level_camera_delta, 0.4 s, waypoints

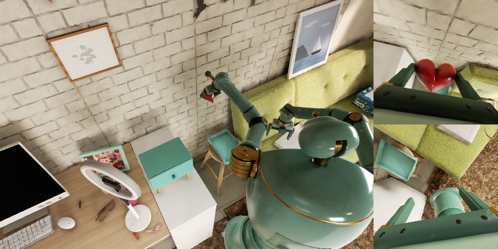R 492 1072 788, 0 100 0, 96 0 -29, 110. L 86 886 990, -28 81 51, 88 0 47, 97. Camera 1600, -4 76 64, 100 6 0

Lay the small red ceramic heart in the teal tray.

R500500500 L579632502469500483490
